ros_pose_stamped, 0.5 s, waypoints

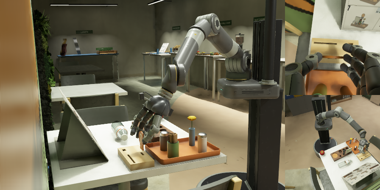R 574 614 830, 49 21 -84, 40 -92 0, 54, tips 0 -39 176, 30 34 178, 0 39 179, -30 34 178. Base. Camera 482 1779 1214, 7 -98 -18, -100 -7 -3
pose: {position: {x: 0.5735, y: 0.6136, z: 0.8297}, orientation: {x: -0.940, y: -0.195, z: -0.273, w: 0.056}}
gripper: {position: 0.0542}
thumb: {thumb_x: 0.0000, thumb_y: -0.0386, thumb_z: 0.1762}
index: {index_x: 0.0303, index_y: 0.0336, index_z: 0.1779}
middle: {middle_x: 0.0000, middle_y: 0.0390, middle_z: 0.1786}
ring: {ring_x: -0.0303, ring_y: 0.0338, ring_z: 0.1777}
base: {forward: 0.0000, left: 0.0000, turn_left: 0.000}

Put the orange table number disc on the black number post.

pose: {position: {x: 0.5902, y: 0.5830, z: 0.8518}, orientation: {x: -0.940, y: -0.195, z: -0.273, w: 0.057}}
gripper: {position: 0.0390}
thumb: {thumb_x: 0.0000, thumb_y: -0.0337, thumb_z: 0.1750}
index: {index_x: 0.0303, index_y: 0.0329, index_z: 0.1779}
middle: {middle_x: 0.0000, middle_y: 0.0317, middle_z: 0.1775}
ring: {ring_x: -0.0303, ring_y: 0.0330, ring_z: 0.1778}
base: {forward: -0.0001, left: 0.0000, turn_left: 0.000}
